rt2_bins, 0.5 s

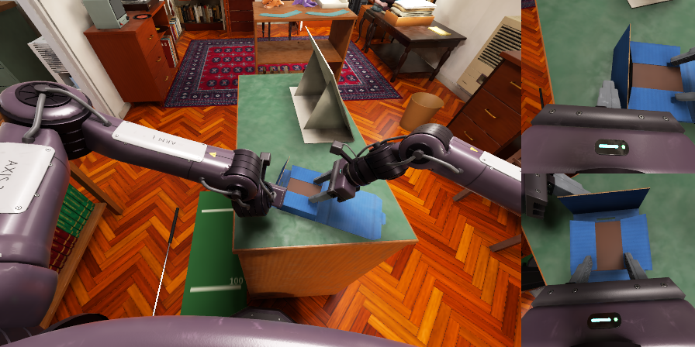R 493 -135 42, 16 56 -81, 96 -28 0, 60. L 498 -1 34, 69 -16 -71, -25 -97 -2, 0. Base. Camera 130 -9 548, 63 6 -77, 9 -100 -1

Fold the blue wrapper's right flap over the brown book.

0 128 128 128 128 128 128 115 128 129 116 128 128 128 252 128 128 128
